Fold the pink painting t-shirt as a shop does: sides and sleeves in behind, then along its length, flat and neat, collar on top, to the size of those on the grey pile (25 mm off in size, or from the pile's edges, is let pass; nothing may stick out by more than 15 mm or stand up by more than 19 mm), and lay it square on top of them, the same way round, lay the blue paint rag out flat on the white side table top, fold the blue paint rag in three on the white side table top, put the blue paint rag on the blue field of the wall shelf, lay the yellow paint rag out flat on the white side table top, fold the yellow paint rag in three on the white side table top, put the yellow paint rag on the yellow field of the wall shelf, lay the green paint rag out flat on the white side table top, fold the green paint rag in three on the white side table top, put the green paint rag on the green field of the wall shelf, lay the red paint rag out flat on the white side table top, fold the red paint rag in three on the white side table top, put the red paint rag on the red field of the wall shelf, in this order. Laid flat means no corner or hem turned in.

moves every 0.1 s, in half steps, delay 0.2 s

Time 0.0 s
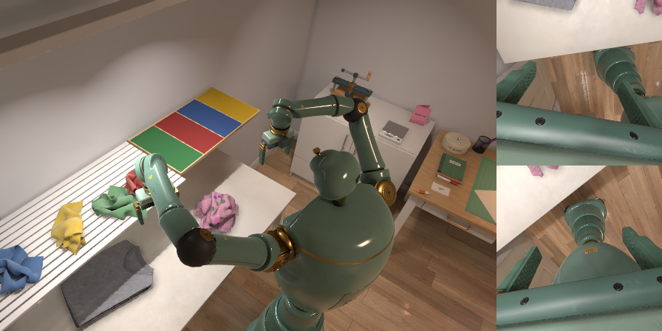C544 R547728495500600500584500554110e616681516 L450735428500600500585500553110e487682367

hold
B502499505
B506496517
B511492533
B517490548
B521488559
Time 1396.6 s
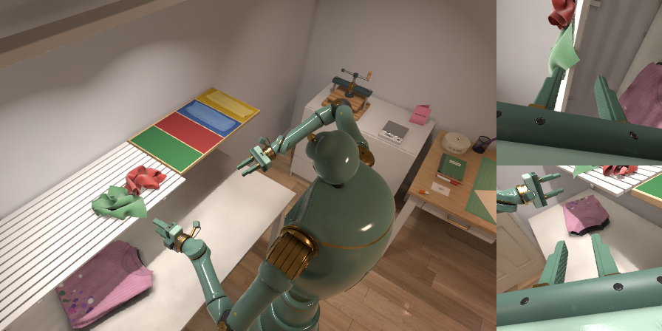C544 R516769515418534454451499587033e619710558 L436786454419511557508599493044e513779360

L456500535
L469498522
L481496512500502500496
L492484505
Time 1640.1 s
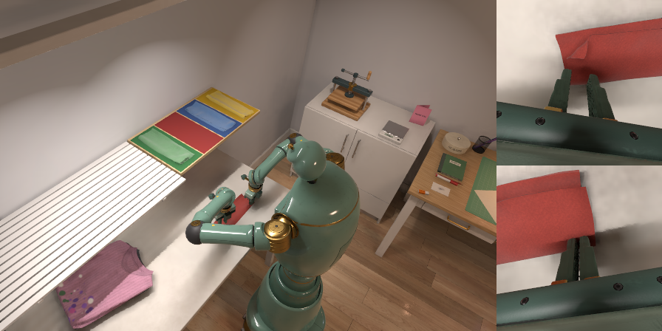C544 R538878561496600503555500584004e591799605 L500865516496600502583502556023e477790451

R492450503 L521510518497530499494
R469462522 L521512518497530499500
R443486540 L517514516497530499497
R430498546 L511522514498524501500
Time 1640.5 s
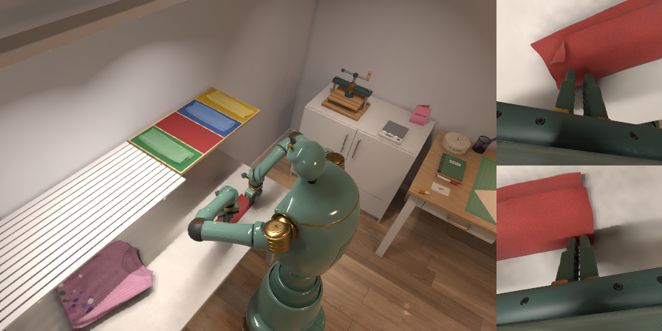C544 R537871561495600503555500584004e590794606 L505868521498600501595502532012e479794458

R432500542 L506532510500518500500
R457518525 L498534504500510500500
R484536508 L493530500500504500515
R500536500 L489518497
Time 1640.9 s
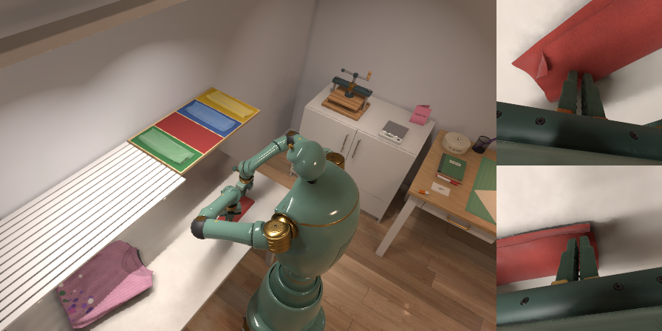C544 R523871571496600503555500584004e584795603 L507874523498600500599502516007e481798460

R503524501 L489506497500500500514
R503510501501500502497 L486500497
R502498499 L483500496500500500514
R502472499500500500505 L483500496
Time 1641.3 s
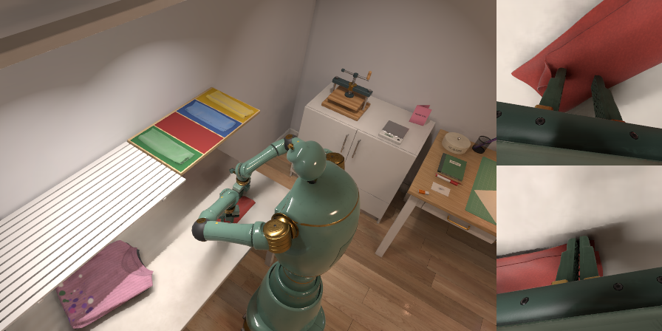C544 R522878571496600503555500584004e584799601 L505877523498600499599502515037e481799459

R506448499500500500540 L483500496500498500515
R524444501500500500540e519460523 L483498496
R546452502501500502515 L485498498501500502514
R556456503 L485498498
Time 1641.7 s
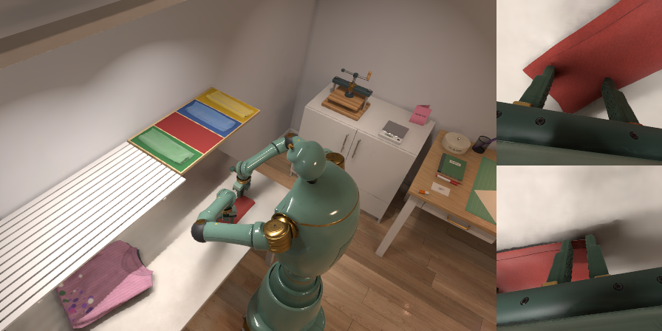C544 R522872571495600503555500584034e585795603 L501877523498600499599502516066e481799458

R552460503 L487494498
R532474502 L492474498
R512492500 L497456495500498500490
L500464488500488500460
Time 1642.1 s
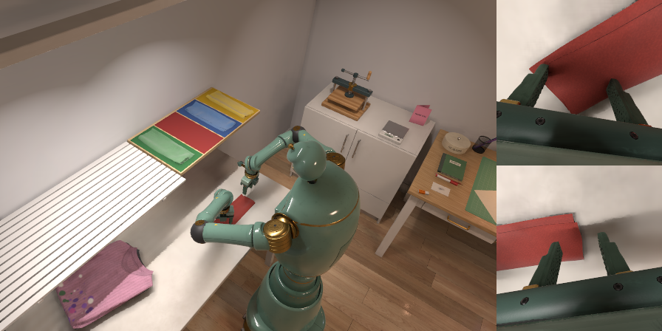C544 R534862572494600503555500584049e594788609 L498876522498600500599502516080e480797456

L501480483502480499463
L503490479502476499500
L502492477502474499500
L502492477502474499500
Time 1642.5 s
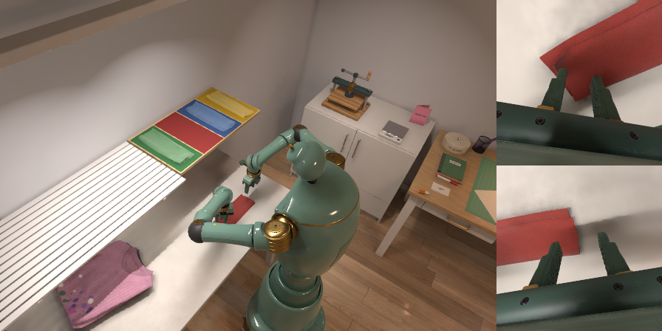C544 R534862572495600503555500584049e594788609 L498869519498600501597502526032e478794453

R502498499501500502500 L503492479502474499474
L513498480502472499500
L523506481502472499500
R500500500 L528510480503472501500
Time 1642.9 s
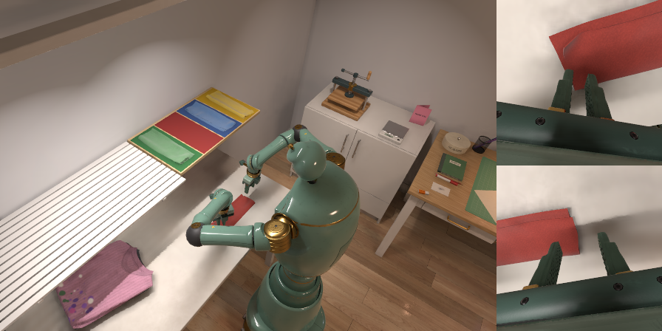C544 R534861572494600504555500584049e594787609 L498868515498600502590501543004e477793449

L526512481501472502500
L516526488500484500500
L505538497
L500534500500500500500
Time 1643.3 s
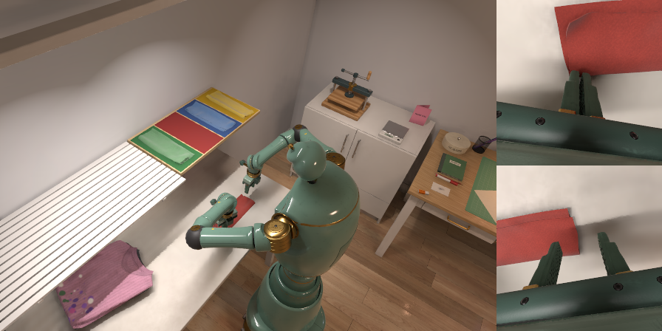C544 R534861572494600504555500584049e594788609 L504871511497600503578501562003e478795446

L500522500
L500510500
L500498500
L502472499
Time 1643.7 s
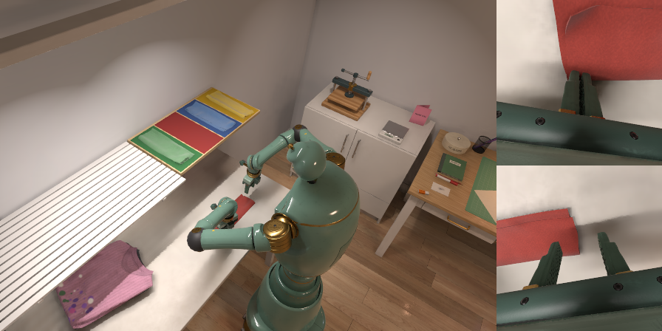C544 R534862572494600504555500584049e594788609 L504877511498600502578500563003e479798447

L499450498500498500540
L487452498501488502540
L475462497501478502534
L470468497501474502500
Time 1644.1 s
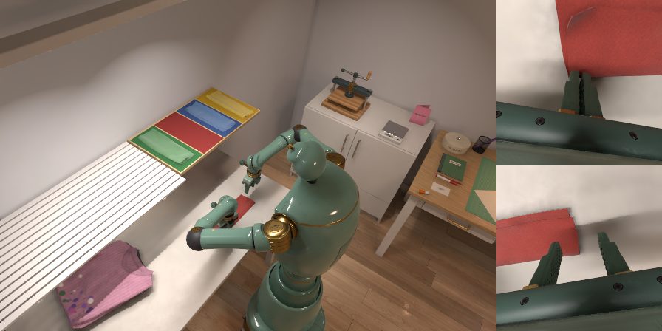C544 R534862572494600504555500584049e594788609 L504872511497600503578500563015e478795446

L467470497502474503500
L467470497502476503500
L470472497503478501500
L483484499503484501500
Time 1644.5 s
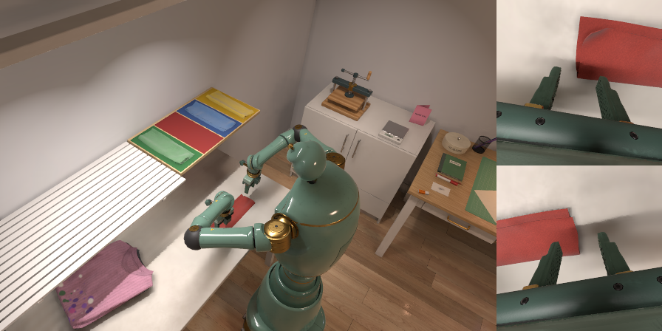C544 R534862572494600504555500584049e594788609 L498864510495600503565501576049e476789443

L494494499
hold
hold
hold
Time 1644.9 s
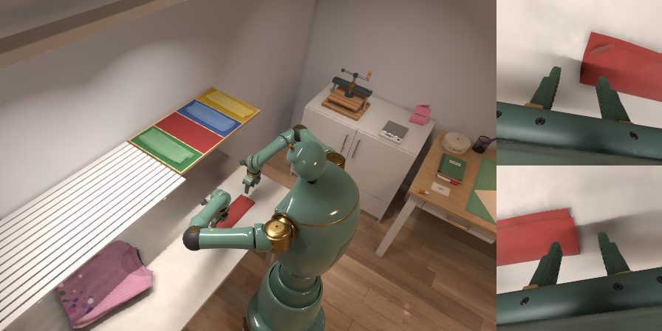C544 R534862572494600504555500584049e594788609 L494861510494600505556500583049e476787441

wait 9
R496520490493502500503 L502522511502502496500
R491542482486504500500 L503542520505506490503
R490552480484506501496 L504550521507506489500
R491550482486506500500 L505548520508506490495
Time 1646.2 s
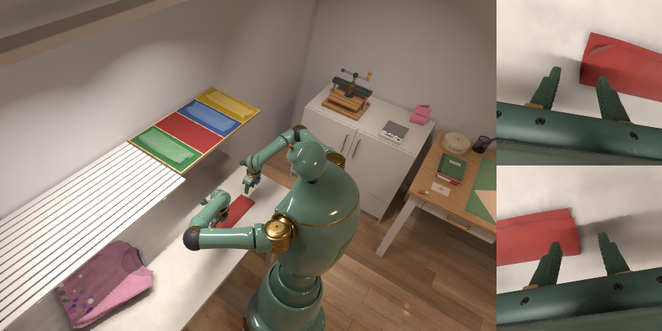C544 R534865570494600500556503583052e594791609 L494864511496600506557498582050e476790442

R496550486491504501500 L504550514506504494500
R497548492 L503550508
R501530497 L502532503
hold
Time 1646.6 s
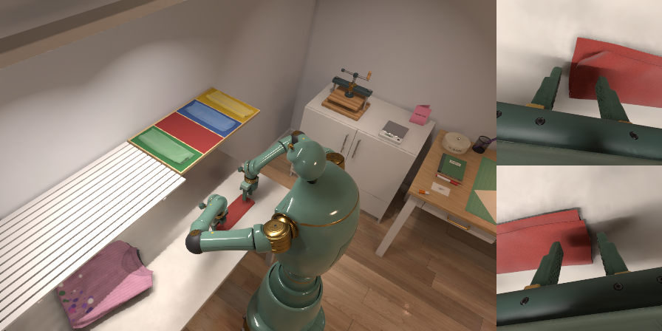C544 R532875567495600492559509581047e594797607 L494874515502600509559491580047e478796443

hold
hold
hold
R499504494500498500494 L501502502502500499494
R497506488498498501488 L502502503501500497487
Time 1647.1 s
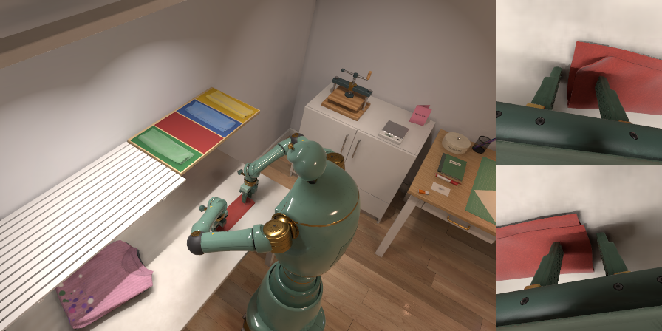C544 R532878567494600492559510580046e593799606 L494877515502600509559491580047e479799444

R494506487 L504502507
R494504487497500499490 L504502507502500499494
R493504485497500499490 L504502507
R494502490498500501494 L503500505500500500491
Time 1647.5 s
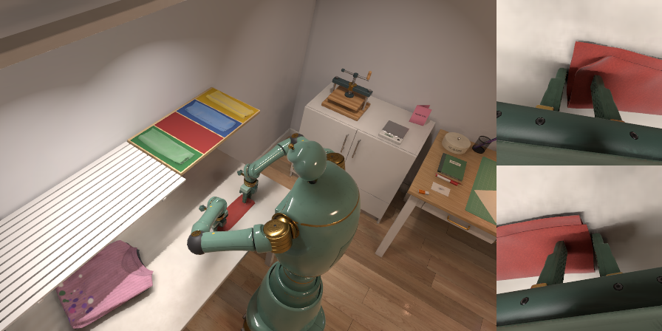C544 R531878566494600493558509581025e592799605 L495878516503599509559490580028e479799445

R495502492 L505500508500500500490
R497502495498500501492 L505502508500500500494
R496502493 L506500506
R495504492500500500494 L505500504500498500493
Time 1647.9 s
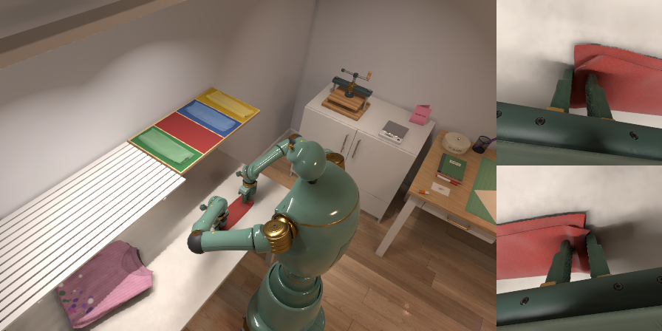C544 R530878564495600492558510581021e591800604 L496877517503599510559490580019e479799446

R496502493 L503500505
R500506496500500500495 L503504505500500500495
R501504497500500500495 L502504503500500500495
R501506497 L499506498
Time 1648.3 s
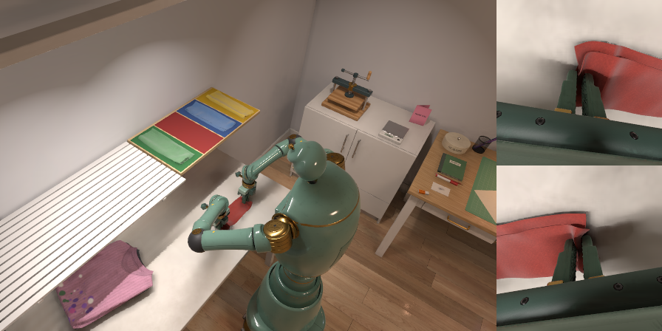C544 R529878562494599492558510581010e590800604 L497877519503599510559490580009e479799447

R501492497 L499492498
R502478499 L499478498
R503482501 L499480498
hold
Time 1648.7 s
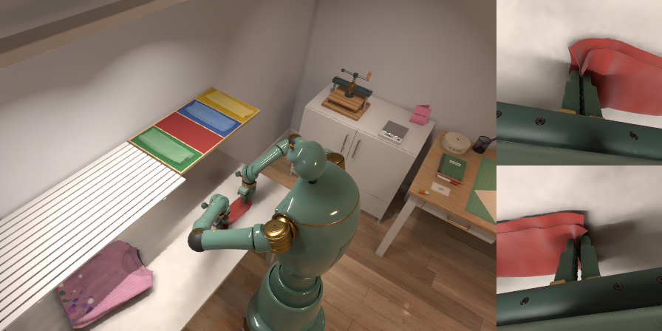C544 R529876562494599491558511581005e590799604 L497876519503599510559490580002e479799447

R500498500
hold
R500496500 L500496500
R502486499 L500488500
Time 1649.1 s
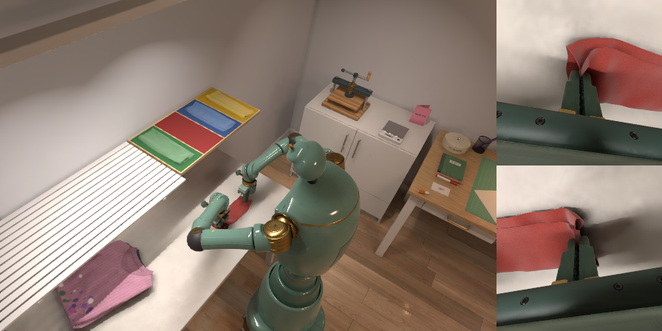C544 R529874562494599492558510581003e589798605 L497873519503599510559490580002e478797447

R503478501 L499478498
R501474502 L498474497
R501472502 L498472497
R503472501 L499472498
